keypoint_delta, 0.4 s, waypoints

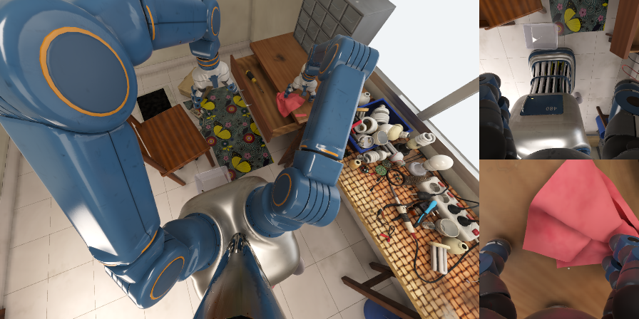R 310 658 612, -2 100 -1, -95 -2 32, 103, tips 0 -63 116, 13 62 118, -15 62 117. L -84 426 404, 0 100 0, 93 0 36, 115, tips 0 72 116, 15 -71 117, -15 -71 117. Camera 813, 0 93 36, 100 0 0

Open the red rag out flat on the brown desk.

R498505510502498519502500479t500500500i502498500m500499500 L500500501
